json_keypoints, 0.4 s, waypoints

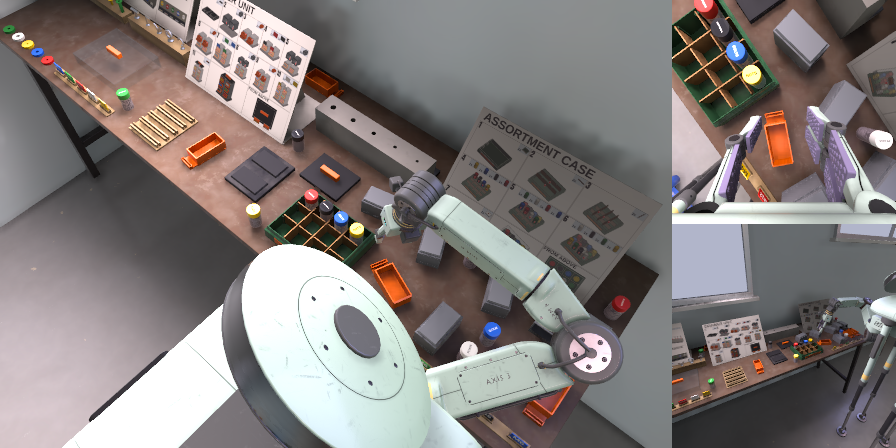R 561 203 143, 16 25 -95, 83 -55 0, 56. Base. Camera 0 -131 1143, 41 37 -83, 67 -74 0
{"arm": {"points": [541.9, 172.9, 257.9, 529.5, 223.9, 143.5, 593.0, 181.7, 143.1]}, "base": [0.0, 0.0, 0.000]}

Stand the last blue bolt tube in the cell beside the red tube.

{"arm": {"points": [549.6, 45.2, 258.4, 541.3, 86.6, 139.8, 586.2, 25.0, 139.6]}, "base": [-0.1, 0.1, 0.000]}
